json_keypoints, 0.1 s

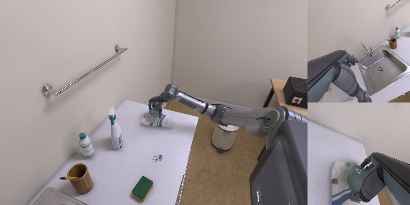R 662 -576 66, 0 0 -100, 89 -46 -1, 53, tips 17 7 148, 18 103 149, 8 53 75, -12 51 67, -26 49 60. L 443 406 512, 0 0 -100, -100 0 0, 114, tips 18 13 147, 25 -124 148, 5 -124 149, -15 -125 145, -33 -123 122. Camera 334 266 822, 30 -75 -59, -93 -37 -1
{"right": {"points": [662.9, -577.0, 185.7, 630.0, -559.4, 65.9, 694.8, -593.4, 65.5], "thumb": [17.1, 7.2, 147.8], "index": [18.2, 102.9, 148.8], "middle": [7.7, 53.4, 74.6], "ring": [-11.8, 51.1, 66.9], "little": [-26.0, 49.4, 60.4]}, "left": {"points": [443.4, 405.4, 631.6, 376.1, 405.6, 511.8, 510.3, 405.5, 511.5], "thumb": [17.9, 12.6, 147.0], "index": [25.1, -124.1, 148.4], "middle": [4.8, -124.5, 149.1], "ring": [-14.9, -125.1, 144.7], "little": [-33.4, -123.0, 122.4]}}

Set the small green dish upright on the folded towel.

{"right": {"points": [662.6, -576.3, 183.8, 636.4, -562.9, 63.8, 688.2, -590.0, 63.7], "thumb": [17.4, 19.2, 147.8], "index": [18.8, 92.2, 148.9], "middle": [7.7, 52.7, 75.2], "ring": [-12.0, 51.4, 66.7], "little": [-25.1, 48.6, 61.2]}, "left": {"points": [443.2, 405.5, 631.6, 376.0, 405.6, 511.7, 510.2, 405.6, 511.6]}}
